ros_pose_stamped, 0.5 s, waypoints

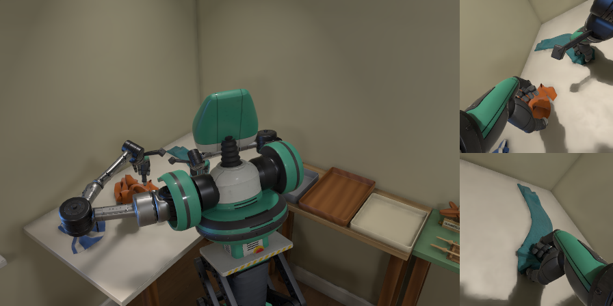R 486 -42 17, 6 -4 -100, 86 -51 7, 33, tips 15 17 124, 21 65 126, 4 65 126, -12 65 121, -28 90 109. L 446 201 134, 0 0 -100, -91 42 0, 54, tips 15 -12 124, 21 -81 125, 4 -82 125, -13 -82 122, -28 -84 109. Base. Camera -921 565 1072, 75 -42 -51, -49 -87 0
right_pose: {position: {x: 0.4858, y: -0.0420, z: 0.0168}, orientation: {x: 0.869, y: 0.493, z: 0.017, w: 0.030}}
right_gripper: {position: 0.0327}
right_thumb: {thumb_x: 0.0146, thumb_y: 0.0173, thumb_z: 0.1243}
right_index: {index_x: 0.0211, index_y: 0.0651, index_z: 0.1259}
right_middle: {middle_x: 0.0041, middle_y: 0.0649, middle_z: 0.1256}
right_ring: {ring_x: -0.0124, ring_y: 0.0655, ring_z: 0.1214}
right_little: {little_x: -0.0276, little_y: 0.0902, little_z: 0.1089}
left_pose: {position: {x: 0.4456, y: 0.2005, z: 0.1336}, orientation: {x: -0.539, y: 0.842, z: 0.001, w: 0.001}}
left_gripper: {position: 0.0545}
left_thumb: {thumb_x: 0.0149, thumb_y: -0.0120, thumb_z: 0.1245}
left_index: {index_x: 0.0208, index_y: -0.0815, index_z: 0.1253}
left_middle: {middle_x: 0.0038, middle_y: -0.0815, middle_z: 0.1251}
left_ring: {ring_x: -0.0127, ring_y: -0.0821, ring_z: 0.1218}
left_little: {little_x: -0.0278, little_y: -0.0837, little_z: 0.1092}
base: {forward: 0.0000, left: 0.0000, turn_left: 0.000}

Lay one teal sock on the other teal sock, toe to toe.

right_pose: {position: {x: 0.4882, y: -0.0438, z: 0.0144}, orientation: {x: 0.869, y: 0.493, z: 0.016, w: 0.031}}
right_gripper: {position: 0.0128}
right_thumb: {thumb_x: 0.0147, thumb_y: 0.0265, thumb_z: 0.1243}
right_index: {index_x: 0.0211, index_y: 0.0533, index_z: 0.1251}
right_middle: {middle_x: 0.0042, middle_y: 0.0536, middle_z: 0.1256}
right_ring: {ring_x: -0.0124, ring_y: 0.0560, ring_z: 0.1214}
right_little: {little_x: -0.0275, little_y: 0.0904, little_z: 0.1090}
left_pose: {position: {x: 0.4460, y: 0.2004, z: 0.1336}, orientation: {x: -0.539, y: 0.842, z: 0.001, w: 0.001}}
left_gripper: {position: 0.0543}
left_thumb: {thumb_x: 0.0149, thumb_y: -0.0121, thumb_z: 0.1245}
left_index: {index_x: 0.0210, index_y: -0.0817, index_z: 0.1247}
left_middle: {middle_x: 0.0033, middle_y: -0.0816, middle_z: 0.1253}
left_ring: {ring_x: -0.0128, ring_y: -0.0824, ring_z: 0.1212}
left_little: {little_x: -0.0270, little_y: -0.0840, little_z: 0.1094}
base: {forward: 0.0002, left: -0.0001, turn_left: 0.000}
